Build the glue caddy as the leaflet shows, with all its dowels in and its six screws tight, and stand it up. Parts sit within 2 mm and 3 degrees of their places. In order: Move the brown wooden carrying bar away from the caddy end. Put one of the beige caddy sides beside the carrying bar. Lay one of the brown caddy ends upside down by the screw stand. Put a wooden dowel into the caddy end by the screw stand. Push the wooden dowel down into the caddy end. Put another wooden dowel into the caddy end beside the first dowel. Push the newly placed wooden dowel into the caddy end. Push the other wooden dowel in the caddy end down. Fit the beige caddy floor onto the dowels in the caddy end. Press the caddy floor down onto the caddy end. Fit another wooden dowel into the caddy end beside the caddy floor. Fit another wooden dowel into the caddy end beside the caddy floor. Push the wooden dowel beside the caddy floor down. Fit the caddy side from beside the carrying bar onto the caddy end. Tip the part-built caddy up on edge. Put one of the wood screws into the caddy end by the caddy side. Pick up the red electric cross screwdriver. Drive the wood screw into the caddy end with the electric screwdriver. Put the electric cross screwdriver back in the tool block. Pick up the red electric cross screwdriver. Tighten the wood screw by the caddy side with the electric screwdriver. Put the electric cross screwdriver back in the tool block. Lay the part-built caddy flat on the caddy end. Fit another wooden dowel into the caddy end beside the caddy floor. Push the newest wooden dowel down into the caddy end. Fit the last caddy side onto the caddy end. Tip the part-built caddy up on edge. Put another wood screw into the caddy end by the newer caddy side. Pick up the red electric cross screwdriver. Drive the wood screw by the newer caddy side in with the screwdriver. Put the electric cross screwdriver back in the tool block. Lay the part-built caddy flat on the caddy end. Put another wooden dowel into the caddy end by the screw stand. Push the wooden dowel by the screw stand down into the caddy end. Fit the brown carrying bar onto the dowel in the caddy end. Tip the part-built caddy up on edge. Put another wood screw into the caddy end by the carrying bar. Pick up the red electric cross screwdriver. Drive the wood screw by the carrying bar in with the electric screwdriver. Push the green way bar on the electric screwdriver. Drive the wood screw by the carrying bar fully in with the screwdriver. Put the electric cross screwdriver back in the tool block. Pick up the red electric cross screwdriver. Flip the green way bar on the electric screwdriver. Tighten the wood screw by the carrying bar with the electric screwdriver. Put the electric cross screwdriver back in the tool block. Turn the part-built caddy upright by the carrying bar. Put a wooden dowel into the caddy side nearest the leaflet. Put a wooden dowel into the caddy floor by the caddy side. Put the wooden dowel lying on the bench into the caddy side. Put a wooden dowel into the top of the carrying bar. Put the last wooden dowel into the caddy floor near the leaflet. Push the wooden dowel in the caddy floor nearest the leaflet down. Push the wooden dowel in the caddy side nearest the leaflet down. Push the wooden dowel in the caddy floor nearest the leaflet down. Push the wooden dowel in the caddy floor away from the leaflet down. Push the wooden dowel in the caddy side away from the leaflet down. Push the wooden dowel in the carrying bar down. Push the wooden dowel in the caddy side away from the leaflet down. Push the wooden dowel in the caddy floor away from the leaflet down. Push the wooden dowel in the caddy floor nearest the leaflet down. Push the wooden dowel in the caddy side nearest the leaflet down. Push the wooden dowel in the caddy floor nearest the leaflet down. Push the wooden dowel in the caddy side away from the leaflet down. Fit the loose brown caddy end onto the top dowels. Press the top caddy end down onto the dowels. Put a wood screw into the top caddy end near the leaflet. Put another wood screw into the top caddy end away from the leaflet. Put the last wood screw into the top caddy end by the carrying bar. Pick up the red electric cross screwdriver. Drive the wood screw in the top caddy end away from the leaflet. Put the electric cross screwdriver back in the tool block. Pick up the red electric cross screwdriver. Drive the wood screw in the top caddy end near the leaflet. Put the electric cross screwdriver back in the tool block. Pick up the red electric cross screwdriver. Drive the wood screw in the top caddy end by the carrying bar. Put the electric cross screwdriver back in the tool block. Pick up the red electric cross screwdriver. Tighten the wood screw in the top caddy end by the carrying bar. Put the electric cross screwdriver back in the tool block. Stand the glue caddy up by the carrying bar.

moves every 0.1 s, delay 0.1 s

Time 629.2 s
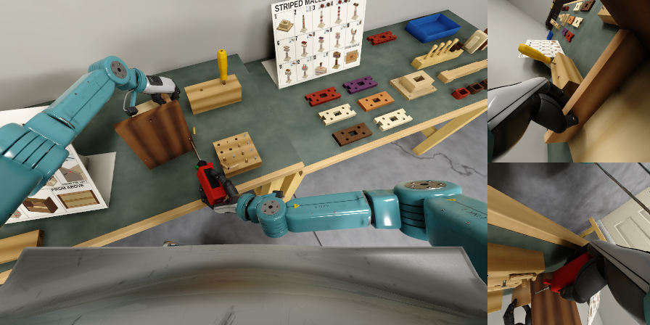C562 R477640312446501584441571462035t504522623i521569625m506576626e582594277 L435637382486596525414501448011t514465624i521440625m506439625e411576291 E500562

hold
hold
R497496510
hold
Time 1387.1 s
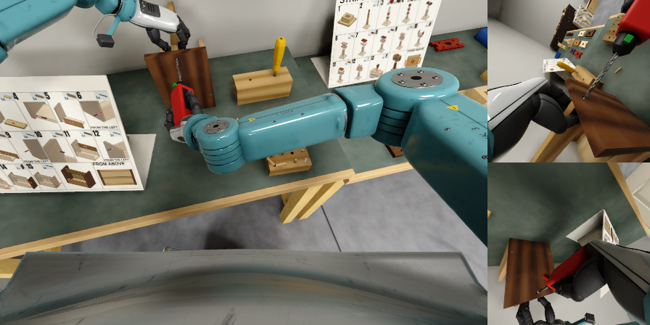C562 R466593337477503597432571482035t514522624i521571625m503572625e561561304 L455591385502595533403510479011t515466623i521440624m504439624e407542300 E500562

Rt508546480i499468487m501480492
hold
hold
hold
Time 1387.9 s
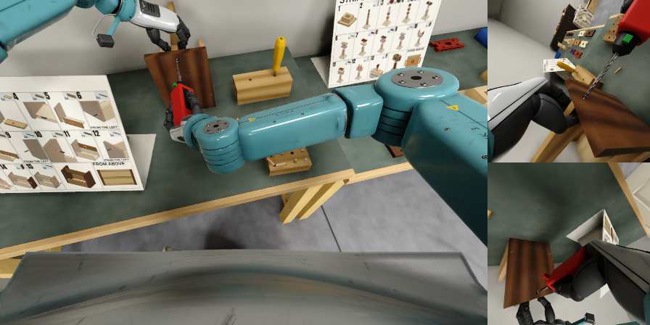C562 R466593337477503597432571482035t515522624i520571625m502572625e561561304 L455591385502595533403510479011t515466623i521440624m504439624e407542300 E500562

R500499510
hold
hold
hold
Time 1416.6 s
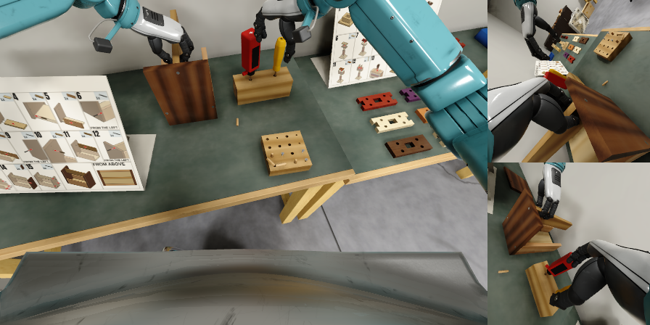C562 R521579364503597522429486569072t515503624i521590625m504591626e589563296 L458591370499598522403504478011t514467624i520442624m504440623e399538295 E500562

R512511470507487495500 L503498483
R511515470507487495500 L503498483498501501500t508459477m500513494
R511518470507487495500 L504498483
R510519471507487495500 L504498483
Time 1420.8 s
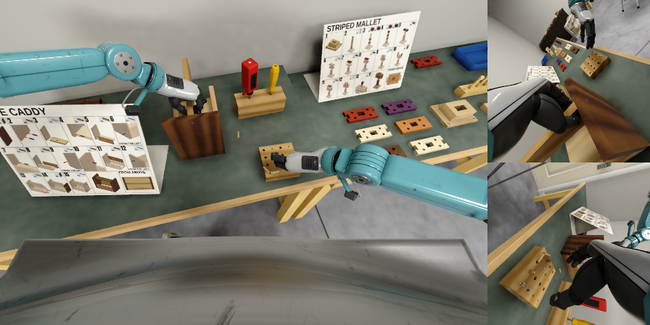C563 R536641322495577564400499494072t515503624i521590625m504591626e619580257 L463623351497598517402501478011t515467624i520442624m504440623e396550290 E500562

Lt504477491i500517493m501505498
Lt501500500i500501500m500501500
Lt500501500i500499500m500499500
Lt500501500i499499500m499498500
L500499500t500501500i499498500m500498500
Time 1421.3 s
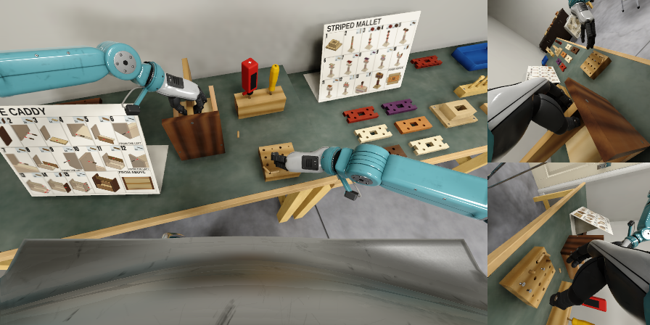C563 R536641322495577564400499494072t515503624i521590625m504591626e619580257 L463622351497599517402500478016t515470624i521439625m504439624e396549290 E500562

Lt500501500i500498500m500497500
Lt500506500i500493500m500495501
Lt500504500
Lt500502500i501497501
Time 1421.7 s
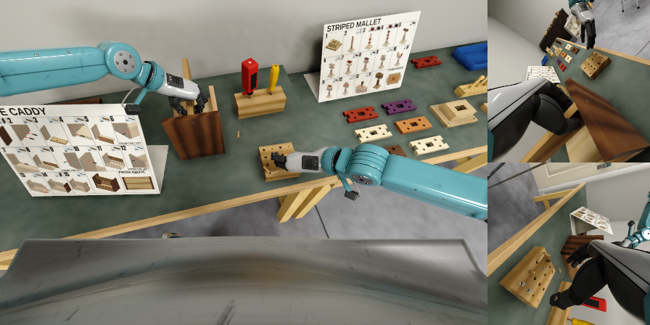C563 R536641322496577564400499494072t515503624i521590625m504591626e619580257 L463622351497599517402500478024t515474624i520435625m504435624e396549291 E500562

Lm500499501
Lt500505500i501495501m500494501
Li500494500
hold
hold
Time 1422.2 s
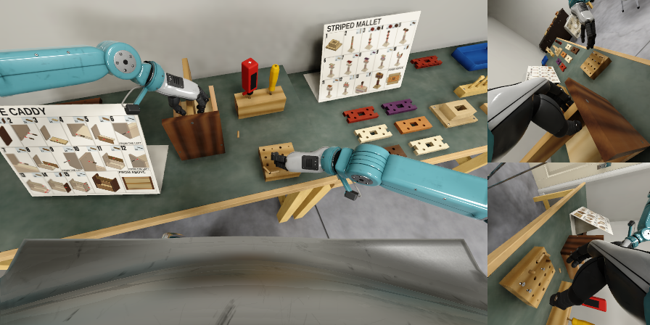C563 R536641322496577564400499494072t515503624i521590625m504591626e619580257 L463622351497599517402500478035t515478624i521428626m504428625e396549291 E500562

hold
hold
L499500502
L498500507
L497501513499500500500
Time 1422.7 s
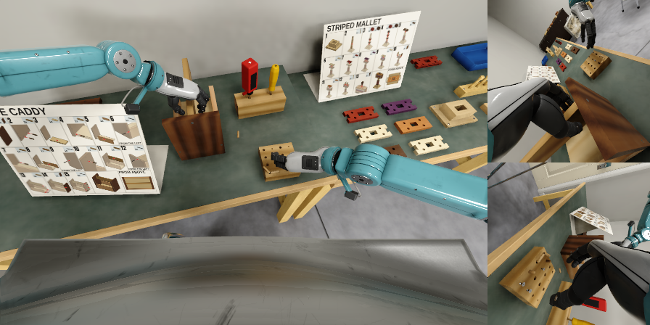C563 R536641322496577564400499494072t515503624i521590625m504591626e619580257 L463622352497599517402500478037t515479624i521427625m504427626e396550291 E500562

L496502518499501500500
L495502520499501500500
L495501520499500500500
L494500520499500500500
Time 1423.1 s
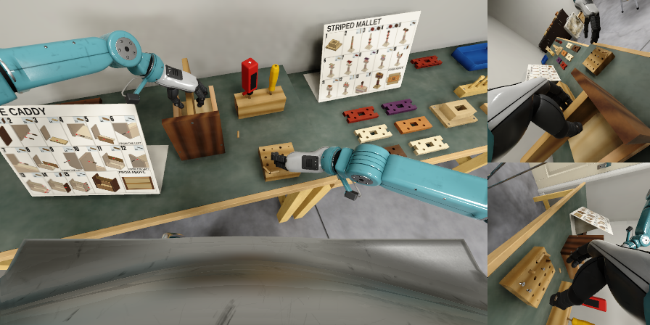C563 R536641322496577564400499494072t515503624i521590625m504591626e619580257 L461623360497599515402500479037t515479624i521427625m504427626e402553294 E500562

L494499521499501500500
L495500521
L496500521499500500500
L496500519499500500500
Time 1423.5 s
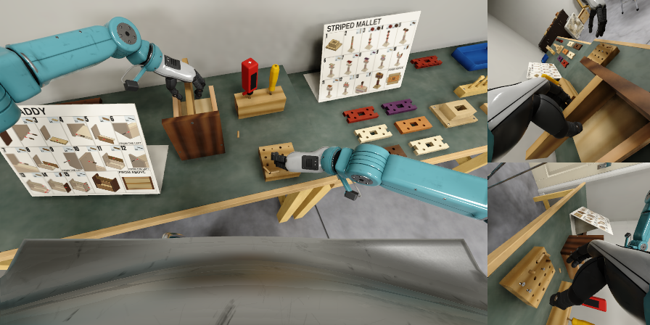C563 R536641322496577564400499494072t515503624i521590625m504591626e619580257 L459623368497599513402500480037t515479624i521427625m504427626e407555297 E500562

L497500515
L498500511499500501500
L499499507
L499499504500500500500
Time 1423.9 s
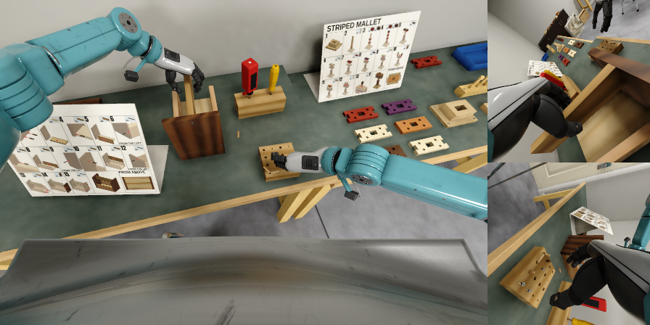C563 R536641322496577564400499494072t515503624i521590625m504591626e619580257 L458623374497599511402499480037t515479624i521427625m504427626e418557301 E500562

hold
hold
hold
Lt501494500i500505500m500506500
hold
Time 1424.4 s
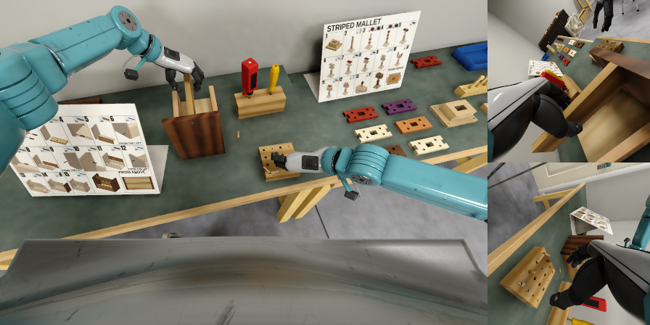C563 R536641322496577564400499494072t515503624i521590625m504591626e619580257 L457623374497599512402500480037t515479624i521427625m504428626e418557301 E500562

Li500505500m500506500
Lm500501500
Lt501489497i500507498m500504498
Lt500499500i500502500m500501500
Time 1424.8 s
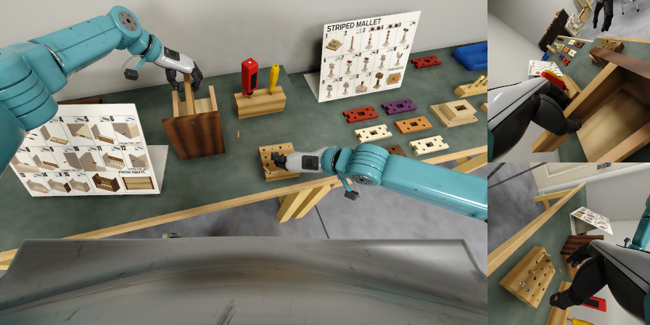C563 R536641322496577564400499494072t515503624i521590625m504591626e619580257 L457623374497599512402500480025t515473624i521433625m504434625e418557301 E500562

Lt500495499i500504499m500503499
Lt501486495i499511497m501506498
Lt503473489i499518493m501510496
L500500500t505463480i499526488m501514494
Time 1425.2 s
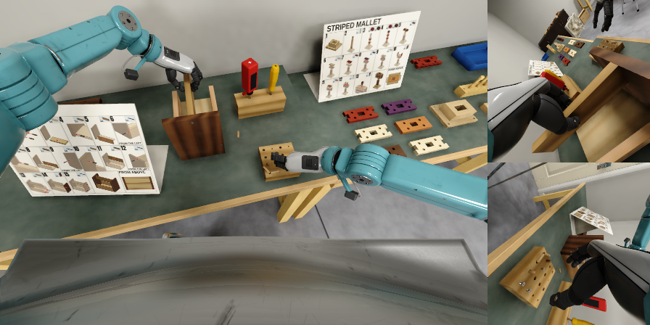C563 R536641322496577564400499494072t515503624i521590625m504591626e619580257 L457623374497599512402500480013t516466622i521438624m504437624e418557301 E500562

Lt505463479i499527487
Lt505462478i499528486m500516493
hold
hold
Li498528487
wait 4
L499500501
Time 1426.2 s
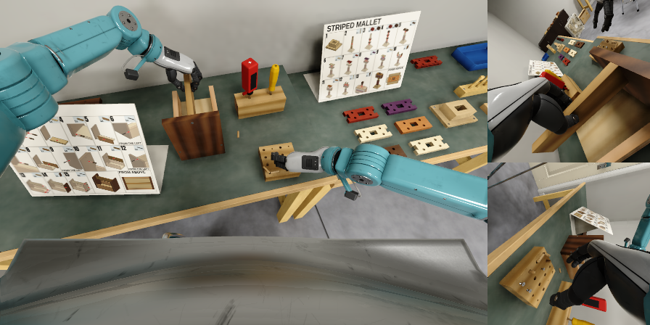C563 R536641322496577564400499494072t515503624i521590625m504591626e619580257 L457623374498599512402500480011t516465622i521439625m504438624e418557301 E500562

hold
hold
L499499499501500501500
L500498498502500501500
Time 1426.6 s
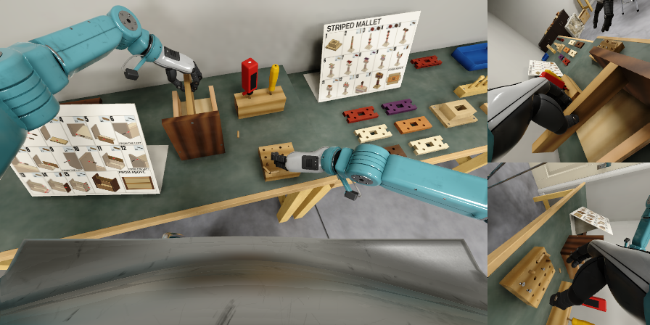C563 R536641322496577564400499494072t515503624i521590625m504591626e619580257 L457623374497599512402500480011t516465622i521438625m504438624e418557301 E500562

L500496495503500501500
L502494492503500501500e481491494
L503492487504500501500e476489492
L505490484506500500500e473488490
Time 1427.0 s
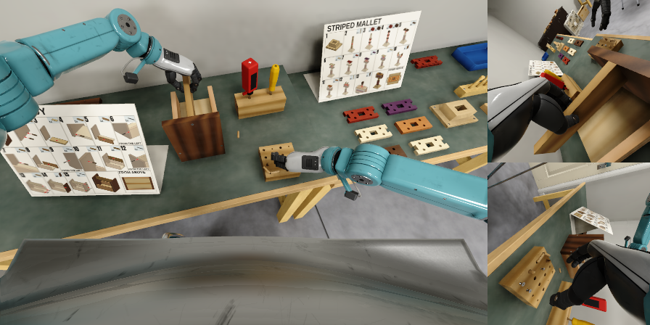C563 R536641322495577564400499494072t515503624i521590625m504591626e619580257 L457622372495599516402499480011t516465623i521439625m504438624e413555299 E500562

L505489481507500501500
L505486479508501501500
L506485477509501501500
L507486477509500502500
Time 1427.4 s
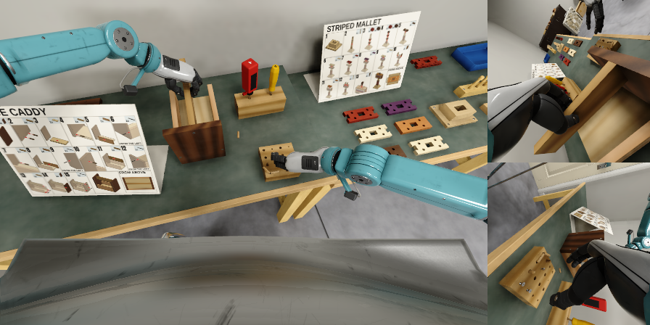C563 R536641322495577564400499494072t515503624i521590625m504591626e619580257 L459619364494596527402499480011t516465623i522439625m504438625e402551294 E500562

L507487476509500502500
L506489475509500501500
L505490475508500501500
L505491475508501501500
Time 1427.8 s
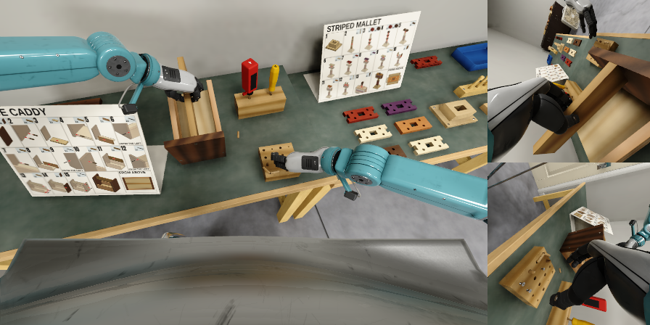C563 R536641322495577564400499494072t515503624i521590625m504591626e619580257 L461615354491591541402499480011t517465623i522439625m504439625e392543288 E500562

L505493476508501502500e488502489
L505494476508500502500e488508488
L505495475509500502500e488514486
L505496474509500502500e489516486
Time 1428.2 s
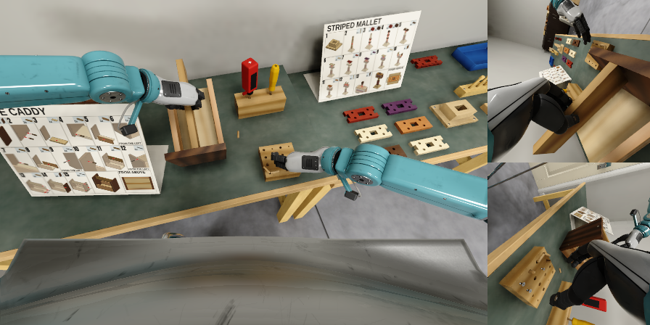C562 R535637327495577564400499493072t515503624i521590625m504591626e618576263 L461609350489586550402499480011t517465623i522439625m504439625e386541288 E500562

L505498476508500501500e492515488
L505499479507500501500e495514490
L504501481506500502500e496513491
L503502482506500502500e497511492
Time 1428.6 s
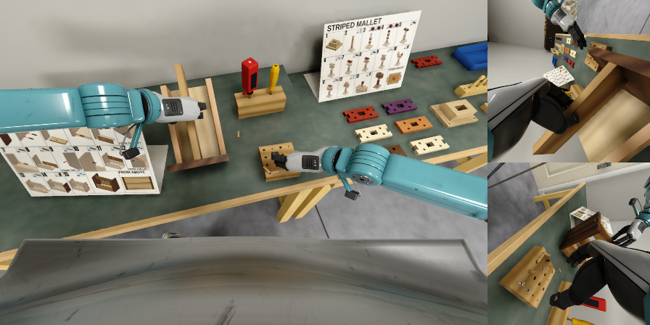C562 R535637327495577564400499493072t515503624i521590625m504591626e618576263 L464608341487578561402500479011t517465623i522439625m504439624e382549282 E500562

L502502485505500501500e498509494
L502503488503500501500e499507495
L501503493e500505498
Le500502499
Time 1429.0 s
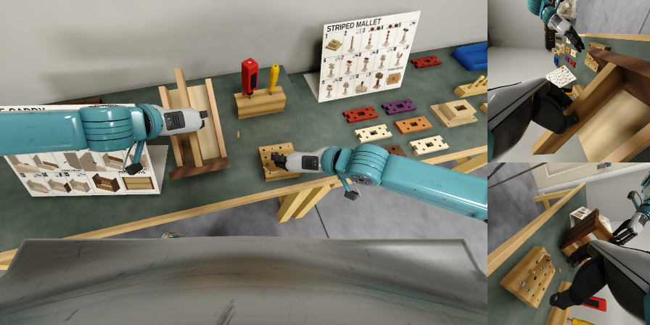C563 R536641322496577564400499494072t515503624i521590625m504591626e619580257 L466612332487574565402500480011t516465623i522439625m504439624e382556276 E500562

hold
hold
L500502495501501501500
L501502492503501501500
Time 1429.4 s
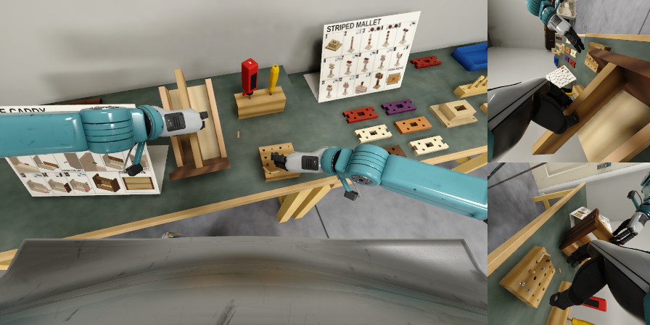C563 R536641322496577564400499494072t515503624i521590625m504591626e619580257 L466612332487574566402500480011t516465623i522439625m504439624e382556275 E500562

L502503486505500502500
L503505481507500503500
L504506477508500503500i498528485
L505508475509500503500
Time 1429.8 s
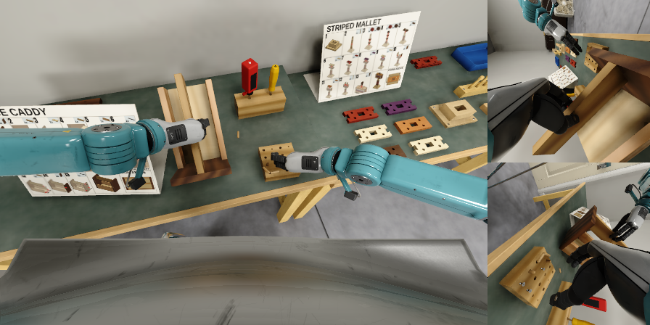C563 R536641322495577564400499494072t515503624i521590625m504591626e619580257 L467613326485567573402500480011t516465622i521439625m504439624e382560273 E500562

L505510474510500503500e504521493
L504511474510500503500
L504511475509500503500
L504511476507500503500
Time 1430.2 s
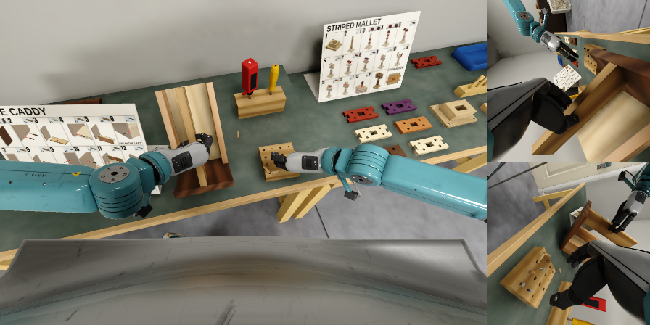C563 R536641322495577564400499494072t515503624i521590625m504591626e619580257 L470615315483553583402500480011t516465622i521439625m504439624e384571269 E500562

L504512476505500502500
L504512478
L504512480501500501500
L504513483501500501500
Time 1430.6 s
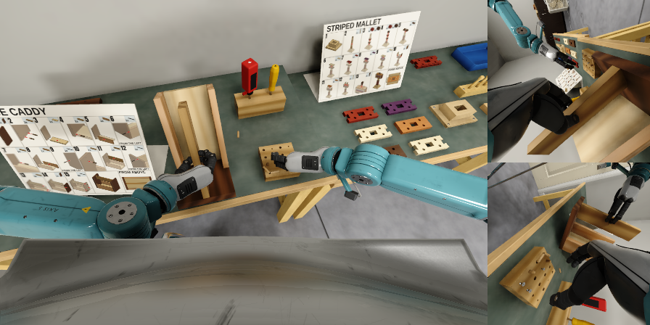C563 R536641322495577564400499494072t515503624i521590625m504591626e619580257 L472618307482549586402499480011t516465622i521439625m504439624e386577266 E500562

L503512486501500501500
L502512489e505508497
L501511492500500501500e504506498
L500511493500500501500e503505498
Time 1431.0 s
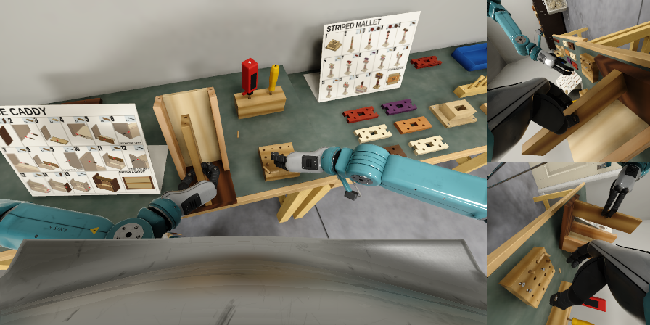C562 R536641322496576564400499494072t515503624i521590625m504591626e619580257 L474622301482546587402499480011t516465622i521439624m504439624e388583263 E500562

L500510496
L500509498
L499507501499500501500
L498506503
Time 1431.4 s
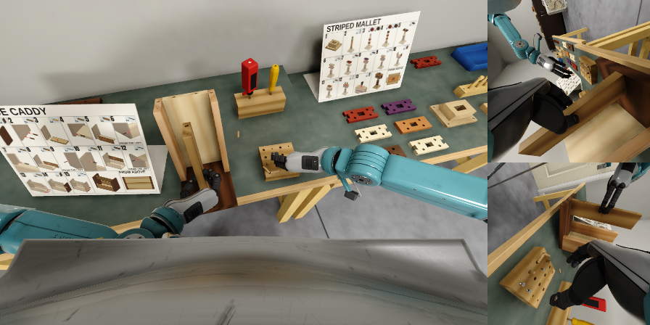C562 R536641322496576564400499494072t515503624i521590625m504591626e619580257 L474624298482545587402499480011t516465622i521439624m504439624e389584263 E500562

hold
hold
L499507499
L501509494500500501500
L501511490
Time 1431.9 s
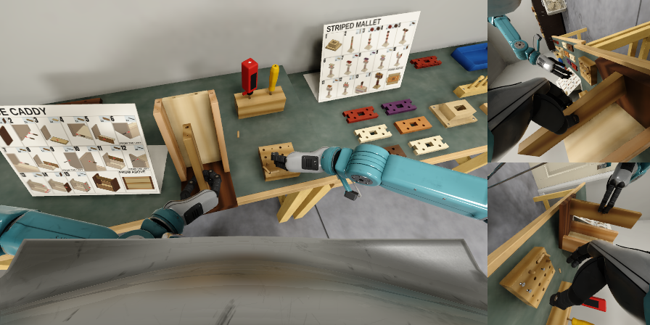C562 R536641322496576564400499494072t515503624i521590625m504591626e619580257 L474625298482545587402499480011t516465623i521439624m504439624e390585262 E500562

L501512489500500501500
L501512488501500501500
L501512488
L501512490
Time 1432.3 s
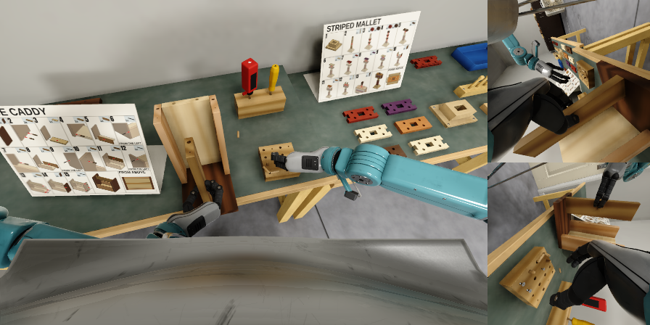C563 R536641322495577564400499494072t515503624i521590625m504591626e619580257 L475629291481543589402498480011t516465623i521439624m504439624e392589258 E500562

L502511490500500500500m501513494
L502510491
L502509493500500500500
L502508493
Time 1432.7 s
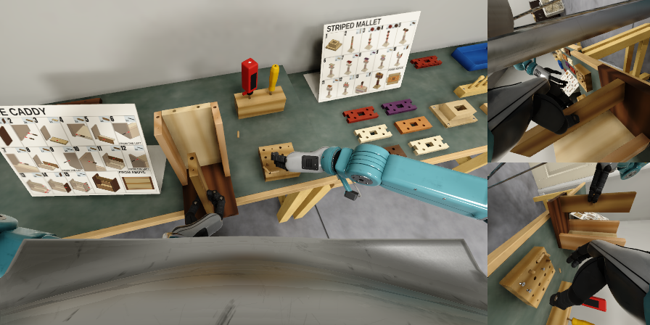C563 R536641322496577564400499494072t515503624i521590625m504591626e619580257 L476634287481542589402498480011t516465623i521439624m504439623e394592256 E500562

L502506494500500500500e505504500
L502505495500500500500
L501504496
L501504497500500500500
